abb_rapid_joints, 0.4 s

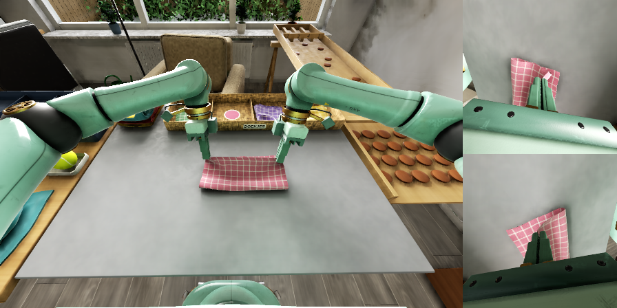R joints 100 36 -87 92 143 -115 8, 502 -151 825, -34 12 -93, -94 3 35, 2. L joints 98 21 -85 82 144 -121 8, 514 78 826, -36 -7 -93, 93 -10 -35, 1. Torso joints 181. Base. Head 0 52. Camera 216 0 1205, 62 0 -78, 0 -100 0
T_ROB_R: MoveAbsJ [99.7,35.8,-87.4,92.3,143.4,-115.0,8.3], vmax, fine, tool0;
T_ROB_R: g_MoveTo 2.0;
T_ROB_L: MoveAbsJ [98.5,21.2,-84.9,81.6,144.3,-121.0,8.0], vmax, fine, tool0;
T_ROB_L: g_MoveTo 1.4;
Set_torso [180.6];
Set_base [0.0,0.0,0.0];
Set_head [-0.1,51.6];

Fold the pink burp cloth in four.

T_ROB_R: MoveAbsJ [96.8,30.7,-87.9,79.8,144.6,-117.7,2.2], vmax, fine, tool0;
T_ROB_R: g_MoveTo 5.0;
T_ROB_L: MoveAbsJ [95.8,16.1,-85.3,68.3,144.9,-124.1,1.4], vmax, fine, tool0;
T_ROB_L: g_MoveTo 2.7;
Set_head [-0.2,51.6];
